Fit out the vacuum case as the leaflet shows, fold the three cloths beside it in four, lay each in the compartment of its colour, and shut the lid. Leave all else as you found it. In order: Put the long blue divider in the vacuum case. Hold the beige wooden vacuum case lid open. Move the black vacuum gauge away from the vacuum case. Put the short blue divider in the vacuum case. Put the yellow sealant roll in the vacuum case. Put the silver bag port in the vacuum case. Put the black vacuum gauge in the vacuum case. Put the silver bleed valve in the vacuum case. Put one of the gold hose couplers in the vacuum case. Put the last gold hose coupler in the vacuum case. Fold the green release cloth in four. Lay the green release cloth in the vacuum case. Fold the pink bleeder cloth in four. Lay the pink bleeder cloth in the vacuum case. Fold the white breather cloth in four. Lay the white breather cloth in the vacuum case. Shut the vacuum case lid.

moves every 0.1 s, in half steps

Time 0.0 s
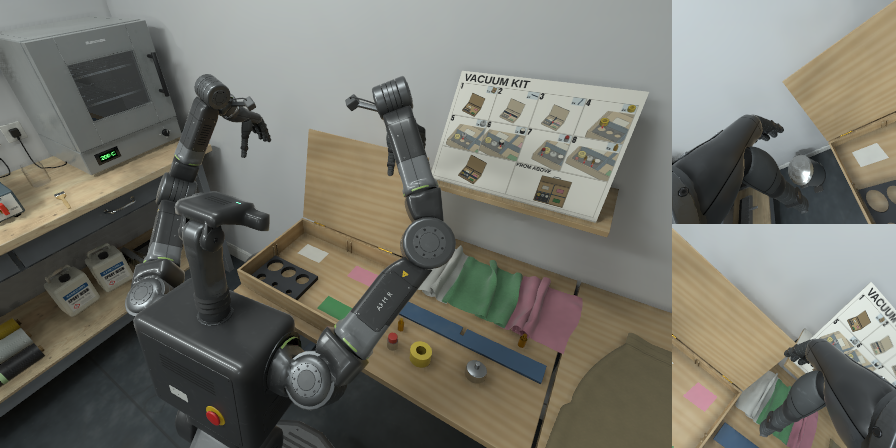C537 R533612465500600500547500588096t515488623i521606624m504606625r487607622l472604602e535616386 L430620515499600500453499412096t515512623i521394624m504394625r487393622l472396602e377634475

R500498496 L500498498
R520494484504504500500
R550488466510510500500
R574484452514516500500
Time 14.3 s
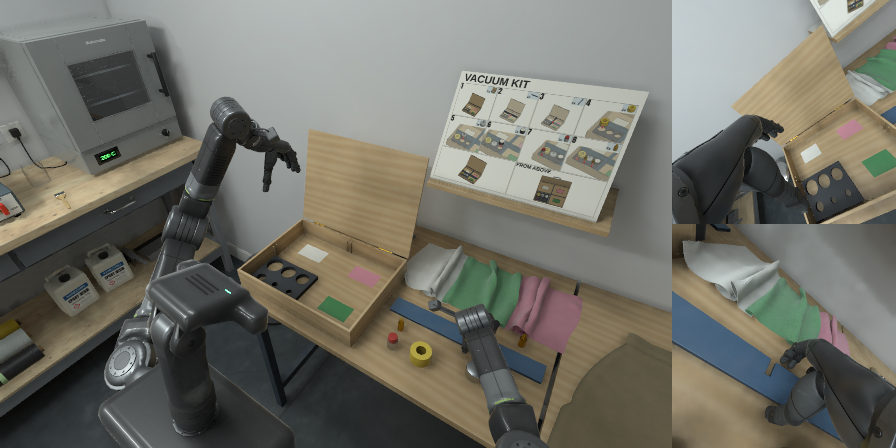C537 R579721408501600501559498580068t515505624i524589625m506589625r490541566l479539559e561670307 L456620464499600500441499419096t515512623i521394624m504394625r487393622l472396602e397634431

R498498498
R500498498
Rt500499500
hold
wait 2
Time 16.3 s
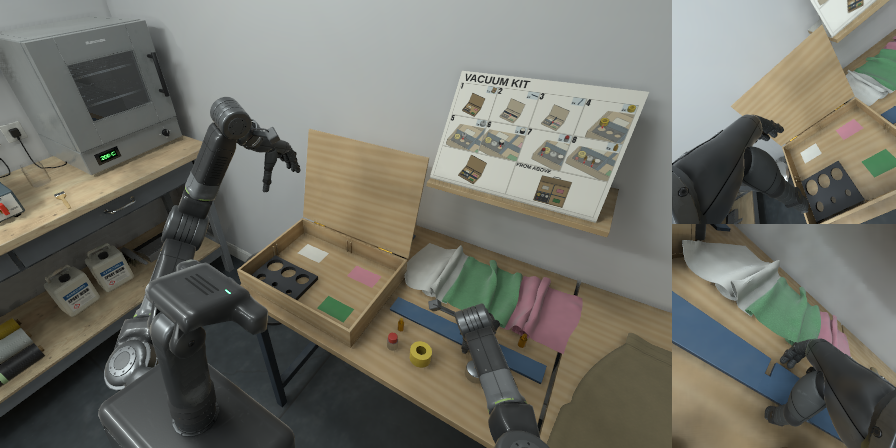C537 R580721408501600501559499580068t515505624i524588625m507588625r490541566l479539559e561670308 L456620464499600500441499419096t515512623i521394624m504394625r487393622l472396602e397634431

Rm500495500
Ri500495500
R500506498t500505500i500495500m500495500
Rt500506500i500495500m500495500
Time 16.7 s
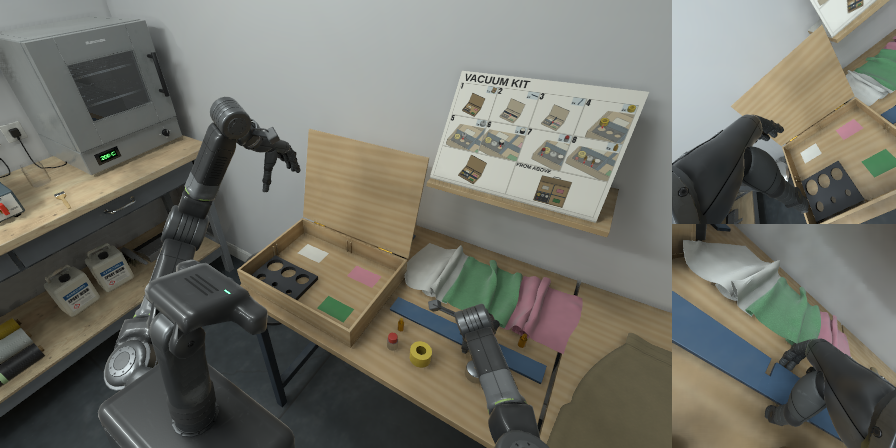C537 R579721408501600501559499580062t515506624i524582625m507583625r490541566l479539559e561670308 L456620464499600500441499419096t515512623i521394624m504394625r487393622l472396602e397634431

R500504498i500495500m500495500
Ri500501500m500495500
Rt500506500m500495500
Rt500506500m500495500
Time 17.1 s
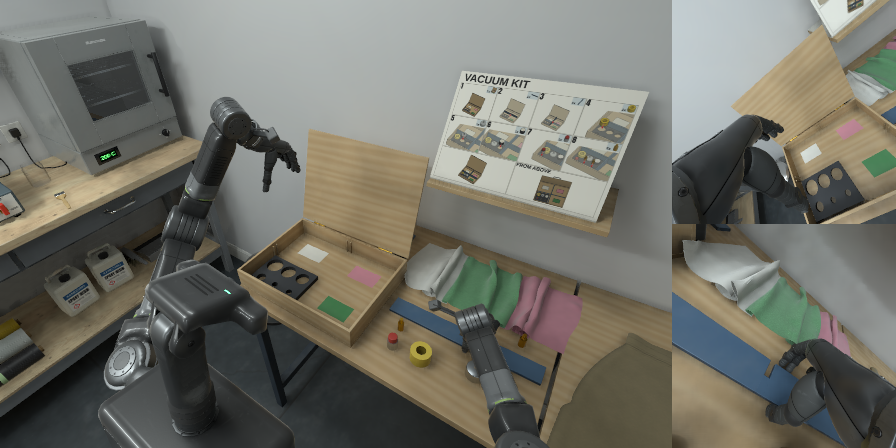C537 R579721408501600501559499581058t515507624i524582625m507579625r490541566l479539559e561670308 L456620464499600500441499419096t515512623i521394624m504394625r487393622l472396602e397634431

Rt500506500m499500500
Rt500507500m500501500
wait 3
Rt501512500i499495500m500495499r500500499
Rt501524497i499489499m499489497r500500497l500500498
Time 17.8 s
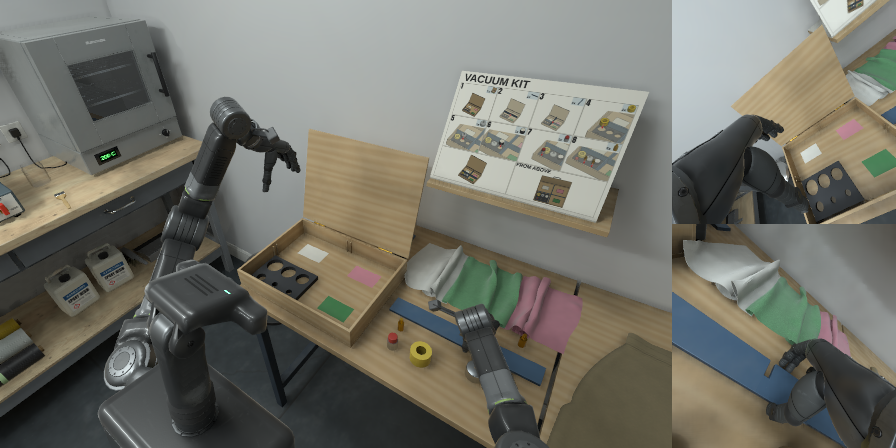C537 R579721407501600501559499580054t515510624i523580625m507578625r490541566l479539559e561670308 L456620464499600500441499419096t515512623i521394624m504394625r487393622l472396602e397634431

R500502500t502535493i499484498m499485496l501500497
R500502500502500498500m499485496r500500497
Rt503534493i499486498m500483496r500500497l501501497
R500500498
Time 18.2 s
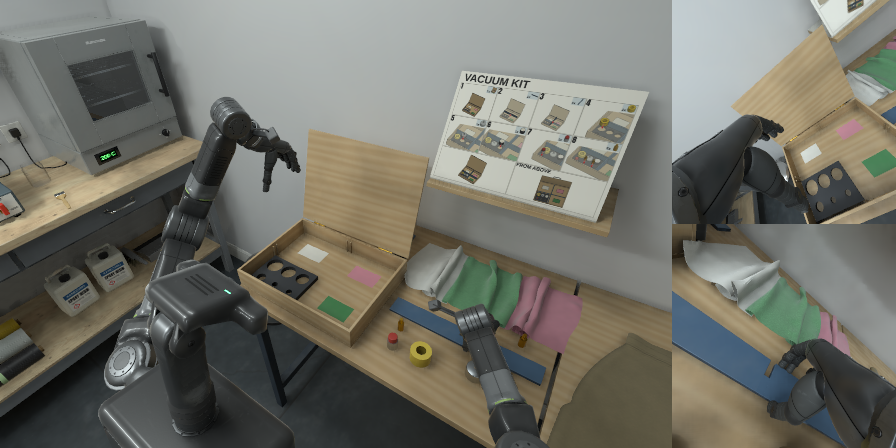C537 R579721407501600501559498581050t515512624i523577625m506577625r490540562l479539556e561670307 L456620464499600500441499419096t515512623i521394624m504394625r487393622l472396602e397634431

Rr500500497l500500498
Rm499483495r500500497l500500498
hold
Rr500501497l500501498
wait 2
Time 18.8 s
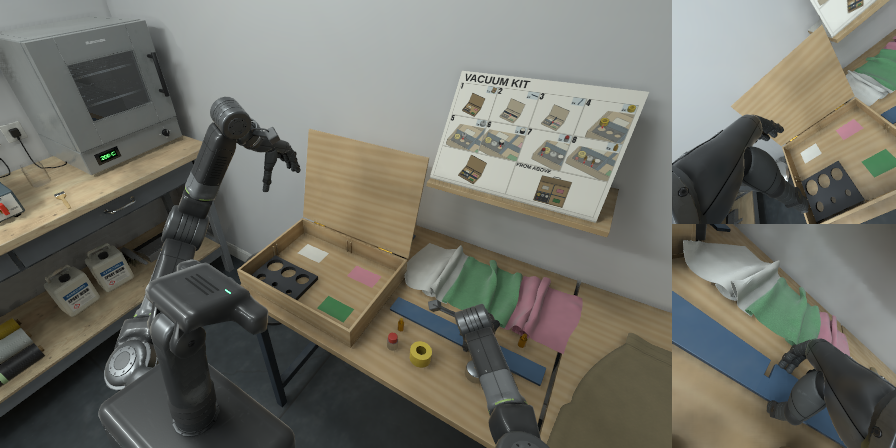C537 R580721407501600501559498581050t515512624i523577625m506577625r490541558l479540553e561670307 L456620464499600500441499419096t515512623i521394624m504394625r487393622l472396602e397634431

Rt502534492r500501499l500501499
R500502498
hold
Rr499501499l500501499
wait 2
R500498500
R500494500
R500488498
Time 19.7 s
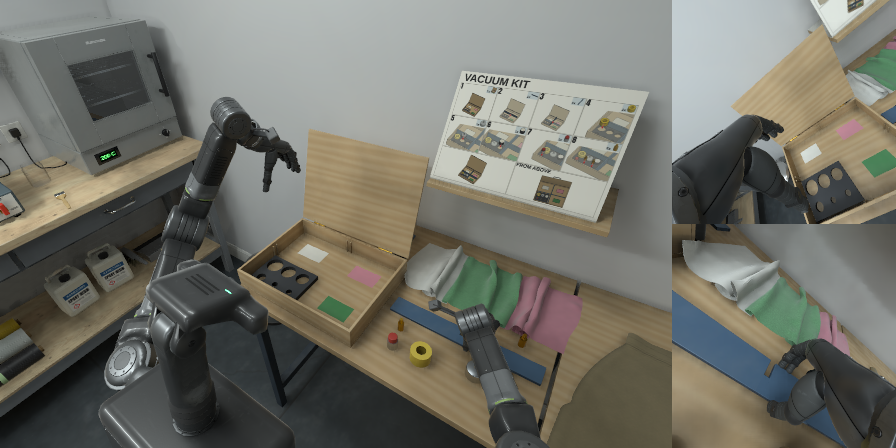C537 R580721407501600501559498580050t515512624i523578625m506577625r490543556l478542551e561670307 L456620464499600500441499419096t515512623i521394624m504394625r487393622l472396602e397634431

R498484498
R498482498
R498482500
R498482500
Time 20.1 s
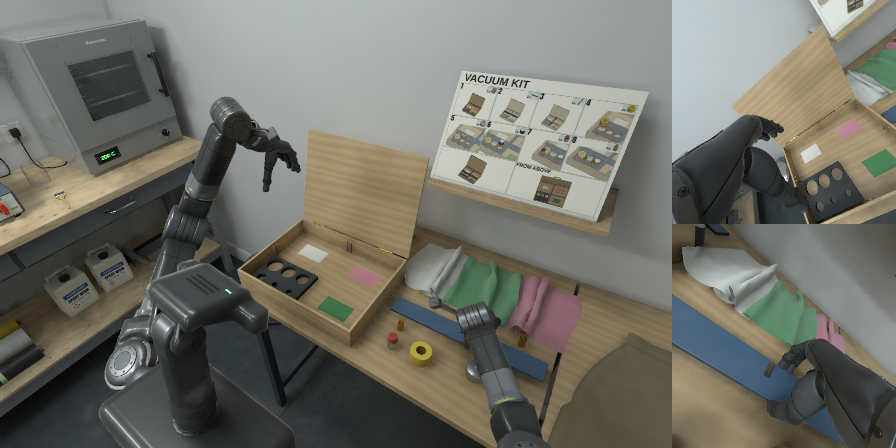C537 R580718407502600502559498580050t515512624i523578625m506577625r490543556l478542551e562669307 L456620464499600500441499419096t515512623i521394624m504394625r487393622l472396602e397634431

R498484500
hold
R498494498
hold
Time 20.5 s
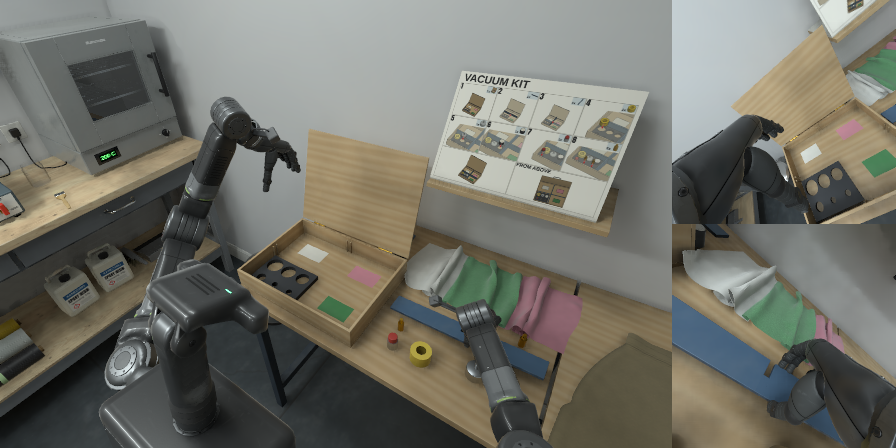C537 R580717407502600502559498581050t515512624i523578625m506577625r490543556l478542551e562668307 L456620464499600500441499419096t515512623i521394624m504394625r487393622l472396602e397634431

hold
R498492500
R498488498
R498486498
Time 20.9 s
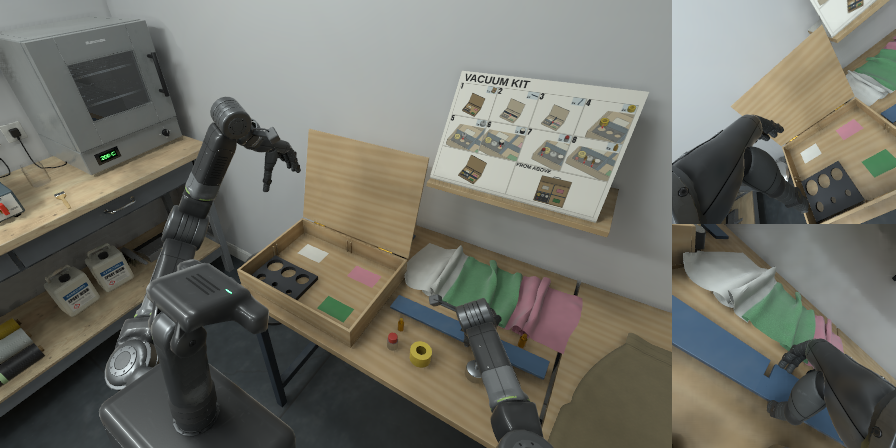C537 R580716407502600502559498580050t515512624i523578625m506577625r490543556l478542551e562668307 L456620464499600500441499419096t515512623i521394624m504394625r487393622l472396602e397634431

R498486498
R498486500
R498486500
R498486498
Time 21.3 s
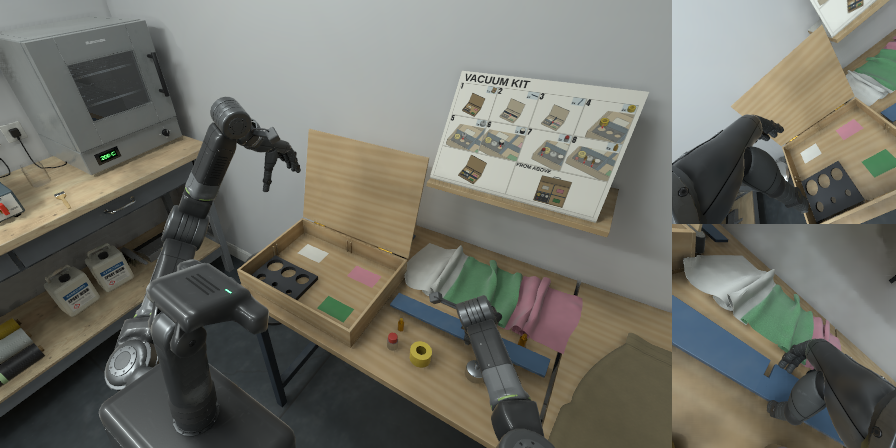C537 R579714408502600502559498581050t515512624i523578625m506577625r490543556l478542551e562667307 L456620464499600500441499419096t515512623i521394624m504394625r487393622l472396602e397634431

R498486498
hold
hold
hold
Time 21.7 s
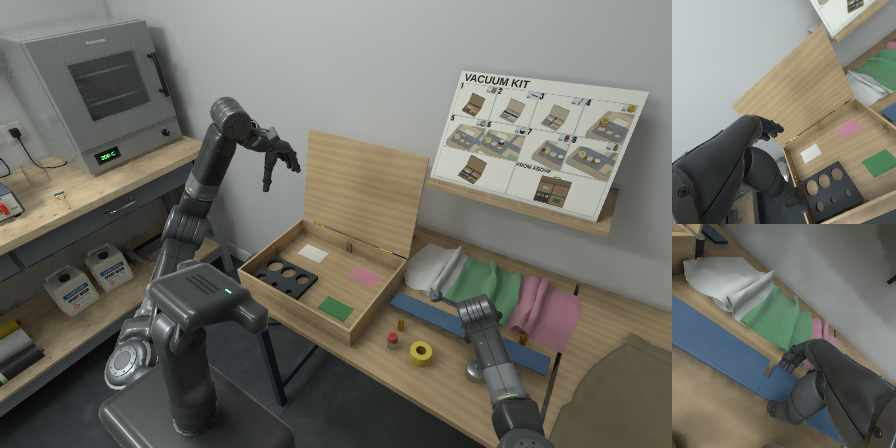C537 R579712407502600502559498580050t515512624i523578625m506577625r490543556l478542551e562666307 L456620464499600500441499419096t515512623i521394624m504394625r487393622l472396602e397634431

R498478498 L508506496498500502500t500498501i500502501m500503500r500503500l500502501
R498460496502500500500 L516512494496500502500t500492501i500508501m500508500r500509500l500506503e510498500
R498448496 L522516492494502504500t500489501i500511501m500512500r500512500l500508504e504496496
R496452494502500498500 L520514490t500488500i500513500m500512500r500512500
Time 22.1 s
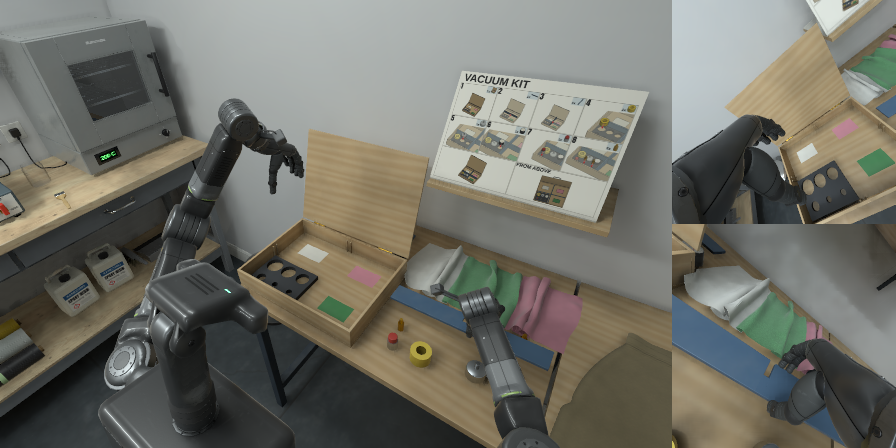C537 R579705407502600503559497580050t515512624i523578625m506577625r490543556l478542551e562663306 L459623462497600497441495420084t515503624i521404626m504403625r488403622l472402606e398633431

R494456494 L518518494494500504500t500488500i500511500m500512500r500512500l501504502
R496444498504500498500 L520510492494500502500t500487500i500512500m500512500r500512500l501507503e512496498
R496450496 L520516490494500504500t500486500i500512500m500512500r500512500l501512503e504494496
R492454496502500498500 L518516490t500487500i500512500m500512500r500512500l500509502
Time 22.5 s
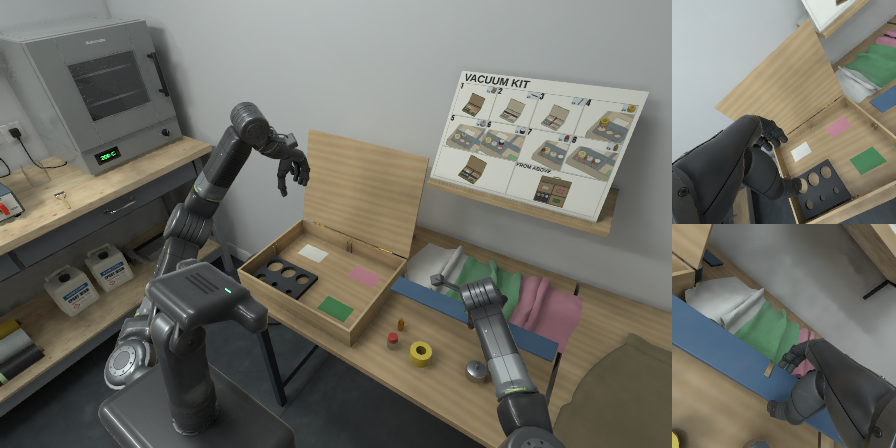C537 R579695406503600504559495580050t515513624i523578625m506577625r490543556l478542551e562660305 L464627461494600493441491420054t515487624i521419625m504418625r488418622l473413609e400633430

R476468500504500496500 L518520496494500504500t500496500i500502500m500501500r500505500l500510500
R462466506512500492500t501533492i499485497r500501500 L522512496494502502500t501484498i500508499m500504499r500505500l500508500e512494496
R450474506512500492500 L520514492494502502500t500499500i500503500m500504500r500503500l500503500e508492496
R448476504512500492500 L518514490496500502500t500498500m500505500l500504500e512496498
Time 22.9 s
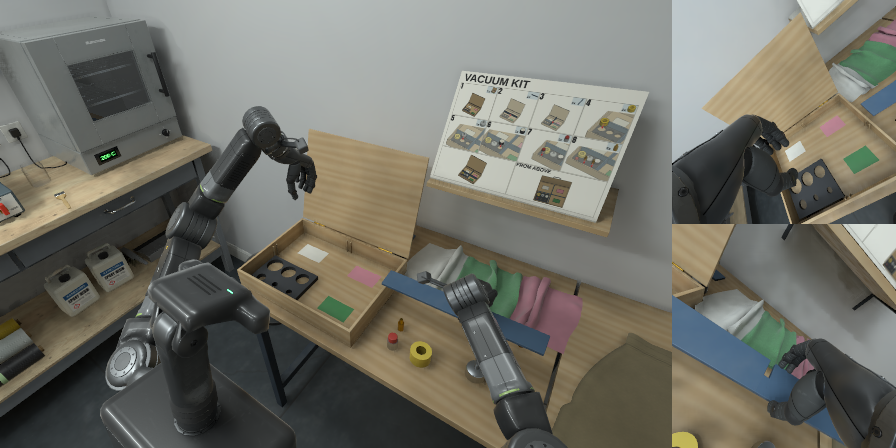C537 R571690408508599511559486580050t514512624i523577625m506577625r490543556l478542551e562658304 L468630460492599489440486421038t516478624i521426625m504424625r488424622l473420609e402632430

R446476506512500492500 L518516492496500504500t500499500i500501500m500501500e518500498
R450476506512500492500 L520516494496502504500t500501500i501500500m500501500e512496496
R450478504512500492500 L520518494494502504500i501500500e514498496
R448474504512500492500 L520514492494500502500i500499500e516496496
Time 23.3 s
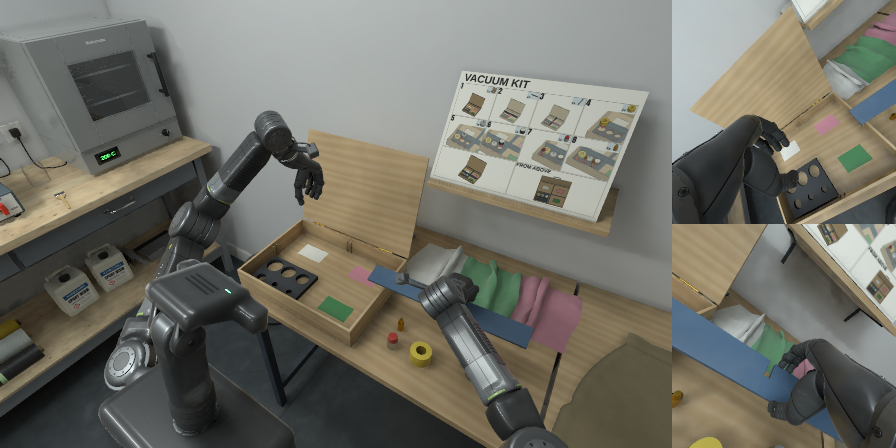C537 R561685409515597520558476578050t514512624i523577625m506577625r490543556l478542551e562657305 L473634458489598485440481422039t515479624i522426625m504425625r488425622l473423609e405632429

R450474504512500492500 L520514492494500502500i499500500e518498496
R450476506512500492500 L520514494496500502500e518494496
R450474506514500490500 L522516492496502504500e518496494
R450476506512498490500 L520516492496502504500e518494494
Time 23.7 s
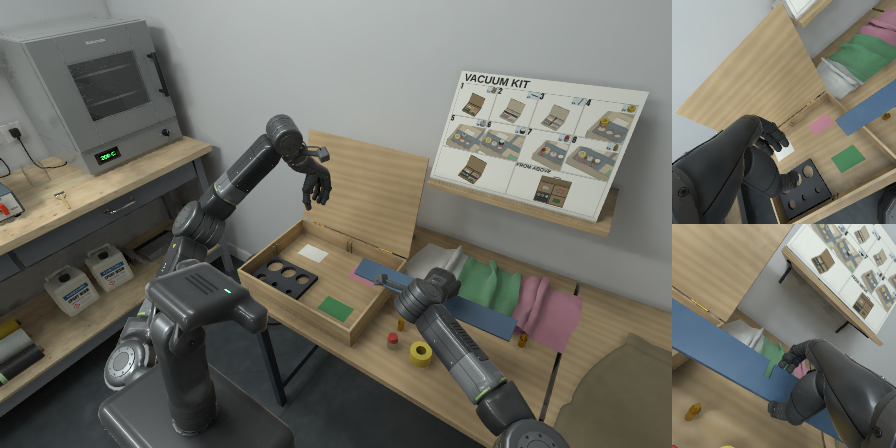C537 R551681411521594528556465575050t514512624i523577625m506577625r490543556l478542551e561656307 L478638457486597482440477423039t515480624i521426625m504426625r488425622l473423609e408631428

R448478506512498492500 L520516492494500502500e522498496
R450476506512500492500 L520512494494500502500e522500494
R456482508514500492500 L518516492496500504500
R460490510514500490500 L518516492496500504500
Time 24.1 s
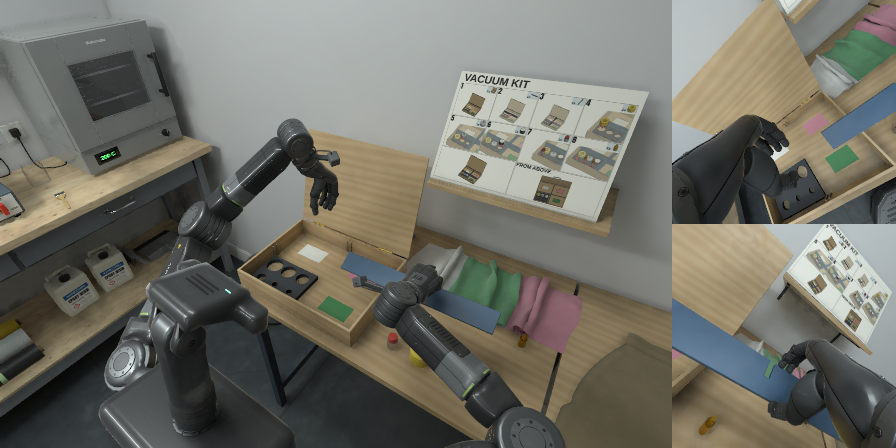C537 R542677414527589537553454572050t514512624i523577625m506577625r490543556l478542551e560656312 L482641456484596478441473424039t515480624i521426625m504426625r488425622l473423609e412631427

R464494512514500490500 L520516492494502502500
R464496512514500490500 L520516492494502502500
R466496512514500490500 L520516492496500504500
R464494512516500490500t504534493 L520516492496500504500
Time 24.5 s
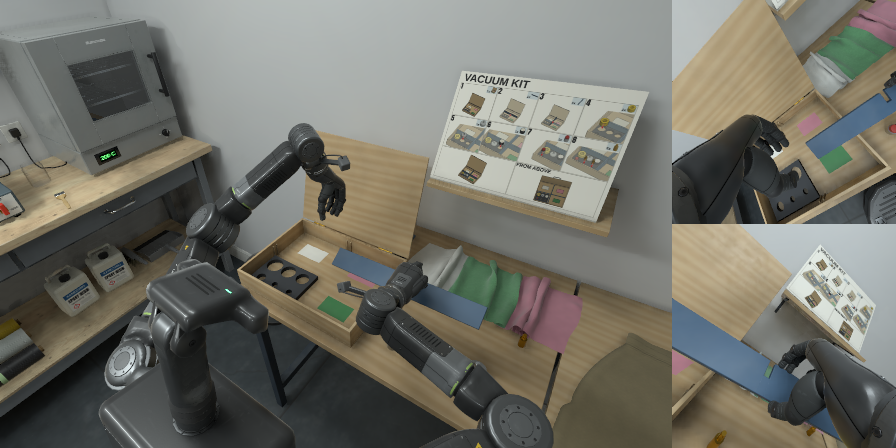C537 R535676417533583546549444566050t514512624i523577625m506577625r490543556l478542551e559657317 L486645454481595475441468426039t515480624i521426625m504426625r488425622l473423609e417632426

R464494512516500490500 L520516492496500504500
R464494514514500490500 L520516492494502502500
R464494514514500490500e484474532 L520514492494502502500
R462496512514500490500e476426532 L520514492496500502500
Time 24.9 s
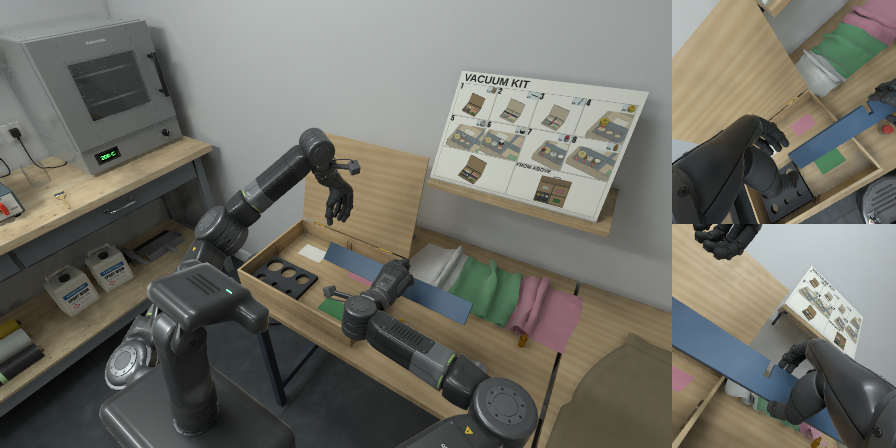C537 R528675420539575554544433560050t515512625i523577625m506577625r490543556l478542551e556657323 L491649453479593471441464428039t515480624i521426625m504426625r488425622l473423609e422633424

R464492512514500490500e464392532 L518514492496500504500
R466492512514500490500e452386534 L518514492496500504500
R466494512514500490500e442400538 L520516492494502504500
R466496512514500490500e436422544 L520516492
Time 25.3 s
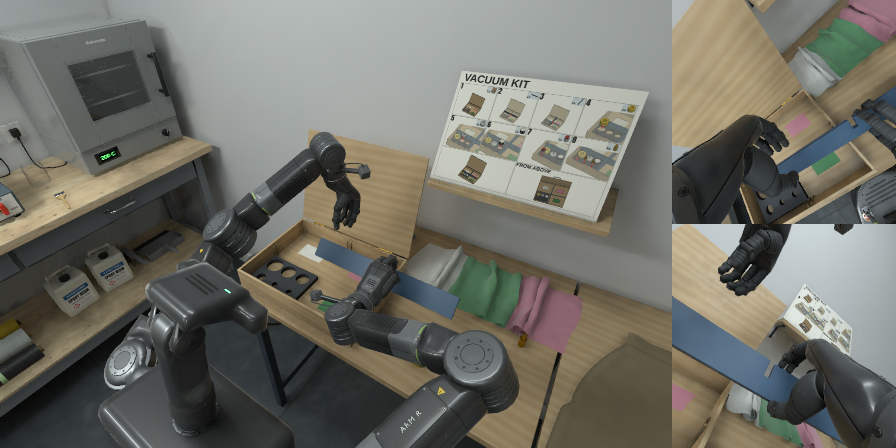C537 R521674423544565562539424553050t515512625i523577625m506577625r490543556l478542551e547635331 L495652451476591467442459429039t515480624i521426625m504426625r488425622l473423609e428633422

R466494512514500490500e434438544 L520516492496500502500
R466492514514500490500e434452544 L522516492496500504500
R466492512514500490500e438466542 L520516492494500504500
R466494510514502490500e438478544 L520516492494502502500
